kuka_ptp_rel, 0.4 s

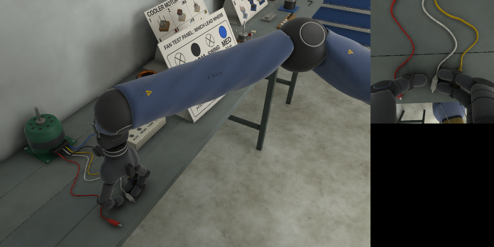R joints 113 2 -126 56 -74 38 -108, 980 -7 5, 0 0 -100, -35 -94 0, 21, tips 0 -23 159, 15 21 160, -15 21 160. Torso joints 455. Base. Camera 653 477 725, 23 -74 -63, -96 -29 -1

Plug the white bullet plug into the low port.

PTP_REL {A1 -0.28, A2 0.50, A3 0.66, A4 -0.15, A5 -0.83, A6 -0.62, A7 3.39}
